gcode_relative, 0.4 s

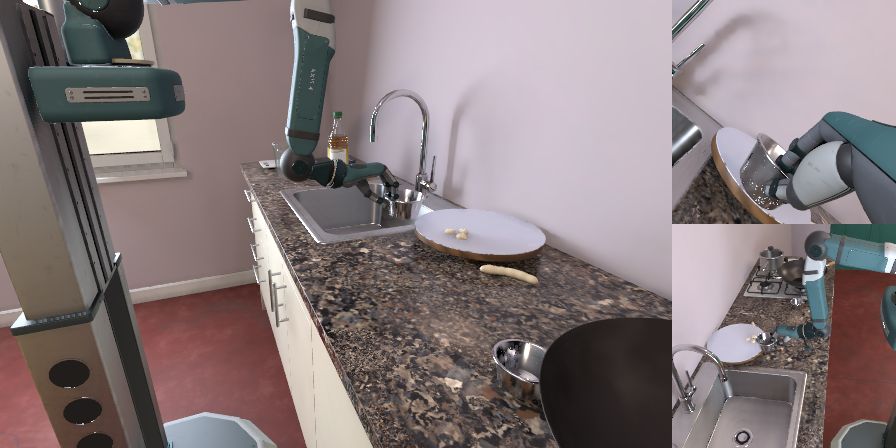R 579 -42 115, 58 -6 -81, 81 -9 58, 0, tips 16 38 125, 21 53 126, 4 53 126. Camera 194 -773 371, 31 88 -36, 94 -33 -1

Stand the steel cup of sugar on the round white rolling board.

G91 G1 X87.7 Y1.4 Z0.1 A0.1 B0.1 C1.0 S0.0
